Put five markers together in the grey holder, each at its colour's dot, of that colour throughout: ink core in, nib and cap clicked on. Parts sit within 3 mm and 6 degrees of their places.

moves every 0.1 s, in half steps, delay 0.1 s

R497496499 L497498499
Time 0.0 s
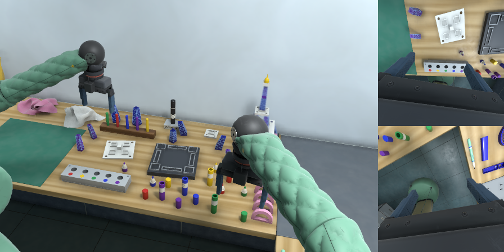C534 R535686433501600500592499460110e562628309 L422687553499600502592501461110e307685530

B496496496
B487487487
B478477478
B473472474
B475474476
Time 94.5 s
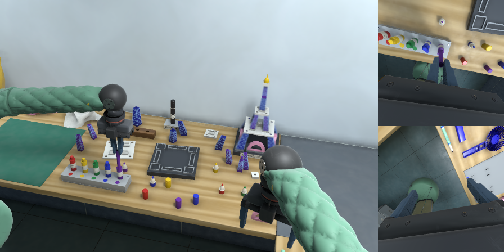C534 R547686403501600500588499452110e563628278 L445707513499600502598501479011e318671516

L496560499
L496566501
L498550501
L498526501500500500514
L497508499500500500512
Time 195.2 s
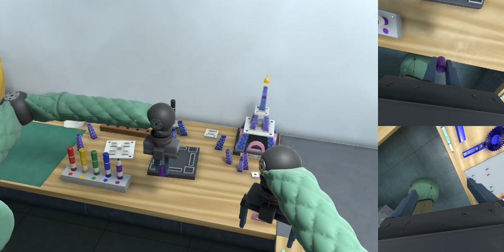C534 R547686403501600500588499452110e563628278 L481708495500600502598501479020e356667518

L430434530
L427436533
L423440536
L420460538e434492495
L417486536e429502495
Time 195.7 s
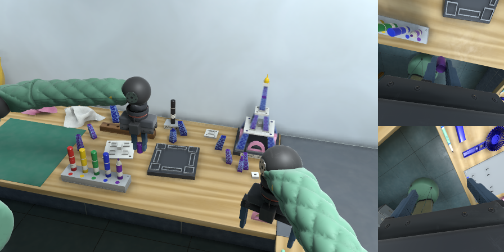C534 R547686403501600500588499452110e563628278 L461693504500600502598501479020e336662517

L419514536
L425540534
L441562525
L463570516
L483556507
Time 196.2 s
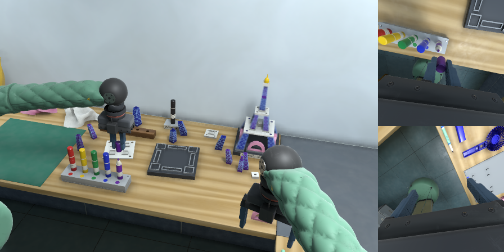C534 R547686403501600500588499452110e563628278 L445705512499600502598501479020e318670516

L494532502
L497512499
hold
hold
L497498499
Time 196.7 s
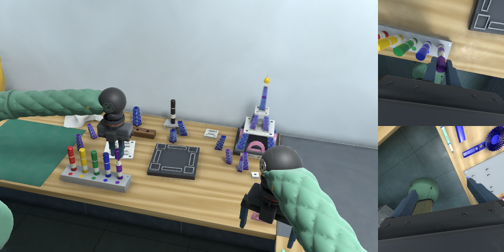C534 R547686403501600500588499452110e563628278 L444709513499600502598501479020e317673516

hold
hold
hold
L499498498
hold
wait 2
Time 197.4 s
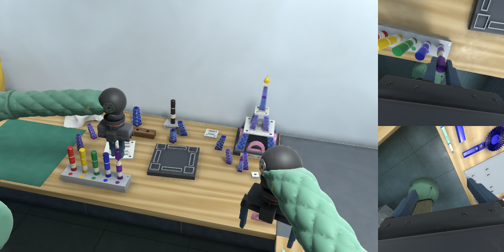C534 R547686403501600500588499452110e563628278 L445710512499600502598501479020e318673516

L496506501e504500501
L497516503
L497526503
L499530503
L498528501
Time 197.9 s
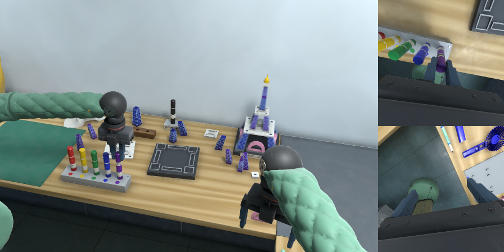C534 R547686403501600500588499452110e563628278 L445716513499600502598501479020e317675516

L498524501
L498516501
L498512501
L498498501
L498484501
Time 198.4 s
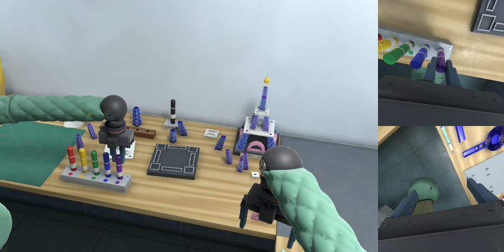C534 R547686403501600500588499452110e563628278 L445716513499600502598501479020e317676517

L498482501
hold
hold
hold
hold
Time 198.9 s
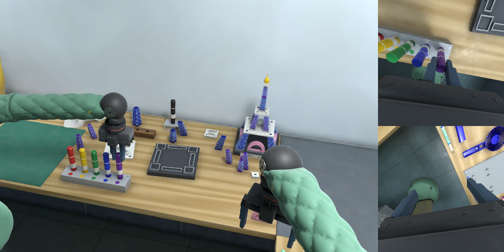C534 R547686403501600500588499452110e563628278 L445715514499600502598501479020e317675516

hold
hold
L496496501
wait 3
L497506499
L497512499502500499515
